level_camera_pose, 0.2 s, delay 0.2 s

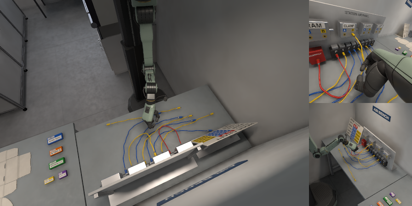R -5 960 370, 33 93 -15, -53 5 -85, 6, tips 22 39 129, 24 74 131, 8 53 90, -13 48 80. Base. Camera 1968, -1 87 48, 100 1 0
R499740343533593485447505415006t500500500i500500500m500500500r500500500 B500500500

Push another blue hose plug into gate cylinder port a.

R501752359539592496475506403006r500500499
